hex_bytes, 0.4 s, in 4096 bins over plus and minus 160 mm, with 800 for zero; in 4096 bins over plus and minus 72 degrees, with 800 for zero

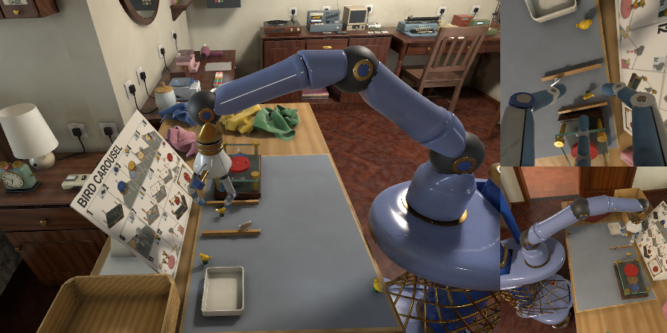R -100 521 590, 1 100 1, -73 0 69, 63, tips 0 -38 147, 35 20 147, -34 20 147. Base. Camera 648, -2 58 81, 100 3 0

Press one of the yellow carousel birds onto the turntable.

BFB5A895E80280071CABE80084F8007B97CA8018457E3801800800800
